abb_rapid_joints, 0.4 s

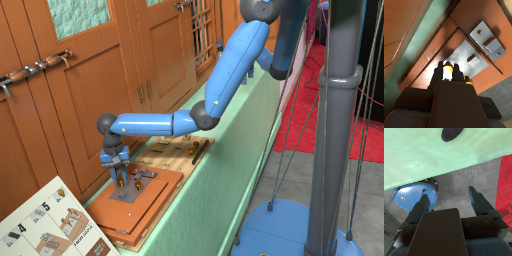R joints 42 9 103 0 -112 -41, 379 -481 133, 0 0 -100, 0 -100 0, 94. L joints 25 23 72 0 -95 -80, 525 428 71, 0 0 -100, -82 -58 0, 24. Torso joints 662. Base. Camera -230 1166 791, 45 -76 -47, -88 -47 -9
T_ROB_R: MoveAbsJ [41.6,8.7,103.1,0.1,-111.8,-41.5], vmax, fine, tool0;
T_ROB_R: g_MoveTo 94.0;
T_ROB_L: MoveAbsJ [25.4,22.6,72.1,-0.2,-94.6,-80.2], vmax, fine, tool0;
T_ROB_L: g_MoveTo 23.6;
Set_torso [661.9];
Set_base [0.0,0.0,0.0];

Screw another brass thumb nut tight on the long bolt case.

T_ROB_R: MoveAbsJ [41.6,8.7,103.1,0.1,-111.7,-41.5], vmax, fine, tool0;
T_ROB_L: MoveAbsJ [25.3,22.8,71.8,-0.2,-94.5,-135.4], vmax, fine, tool0;
T_ROB_L: g_MoveTo 0.0;
Set_base [-0.1,0.0,0.0];
